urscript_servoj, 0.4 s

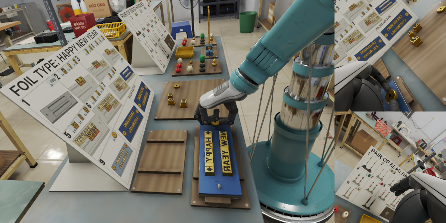R joints 42 8 -35 118 8 -114 38, 464 -89 320, 0 0 -100, 100 0 0, 96, tips 15 -12 123, 21 106 124, 4 106 125. L joints 6 74 -70 112 -20 -47 113, 261 389 19, 0 0 -100, -97 -26 0, 10, tips 17 -29 107, 18 -63 108, 6 -44 64. Torso joints 426. Base. Camera 170 821 379, 38 -73 -56, -92 -38 -13
servoj([0.7246, 0.1373, -0.6081, 2.0554, 0.1413, -1.9956, 0.6677]) # right
rq_move(0) # right
set_thumb([0.015, -0.012, 0.123]) # right
set_index([0.021, 0.106, 0.124]) # right
set_middle([0.004, 0.106, 0.125]) # right
servoj([0.1035, 1.2919, -1.2252, 1.9632, -0.3544, -0.8226, 1.9712]) # left
rq_move(229) # left
set_thumb([0.017, -0.029, 0.107]) # left
set_index([0.018, -0.063, 0.108]) # left
set_middle([0.006, -0.044, 0.064]) # left
set_torso([0.426])
set_base([0.000, 0.000, 0.0000])

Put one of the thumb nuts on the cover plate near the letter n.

servoj([0.1023, 1.2868, -1.2253, 1.9591, -0.3571, -0.8234, 1.9717]) # left
rq_move(255) # left
set_thumb([0.017, -0.031, 0.105]) # left
set_index([0.018, -0.059, 0.107]) # left
set_middle([0.006, -0.044, 0.065]) # left
set_base([0.000, 0.000, 0.0002])
